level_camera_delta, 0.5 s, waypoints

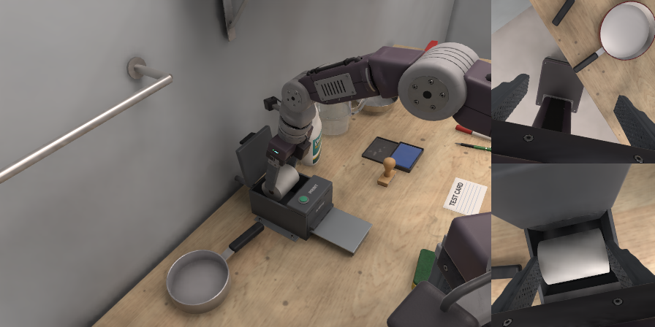R 16 621 694, -21 96 17, 63 0 78, 80. L 130 320 95, 0 100 0, -11 0 99, 110. Camera 740, -7 64 77, 99 11 0

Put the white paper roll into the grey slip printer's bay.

R500512500500500500494 L500500500
